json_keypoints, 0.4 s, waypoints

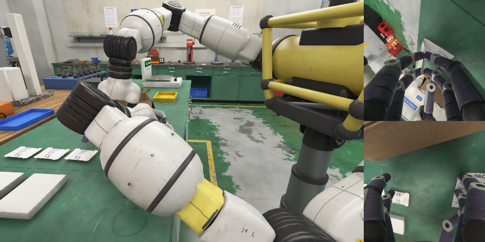R 736 -259 37, 13 -2 -99, -97 18 -13, 202, tips 29 -117 235, 29 116 235, -29 117 234, -29 -116 235. L 590 -151 65, -55 -62 -56, 78 -14 -60, 0, tips 30 11 236, 29 -13 236, -29 -14 236, -29 10 236. Camera 698 477 376, -27 -89 -36, -96 29 1
{"right": {"points": [720.6, -255.5, 155.9, 844.0, -278.8, 51.5, 628.0, -238.3, 22.4], "thumb": [29.5, -116.7, 234.6], "index": [29.5, 116.3, 235.0], "middle": [-29.5, 116.8, 234.3], "ring": [-29.5, -116.4, 234.7]}, "left": {"points": [655.9, -76.6, 132.0, 598.2, -152.7, 58.5, 582.5, -149.8, 70.6], "thumb": [29.9, 10.6, 235.8], "index": [29.5, -12.6, 235.5], "middle": [-29.5, -13.8, 236.0], "ring": [-29.5, 9.7, 235.6]}}

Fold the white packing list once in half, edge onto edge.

{"right": {"points": [720.4, -256.3, 153.9, 844.4, -279.5, 50.2, 628.6, -238.7, 20.0], "thumb": [29.5, -116.6, 234.7], "index": [29.5, 115.9, 235.4], "middle": [-29.5, 116.2, 234.5], "ring": [-29.5, -116.3, 234.7]}, "left": {"points": [665.3, -79.6, 120.7, 600.1, -153.9, 52.0, 585.7, -151.3, 65.7], "thumb": [29.4, -7.1, 227.7], "index": [29.5, 13.0, 224.5], "middle": [-29.5, 11.5, 224.3], "ring": [-29.5, -14.8, 224.2]}}
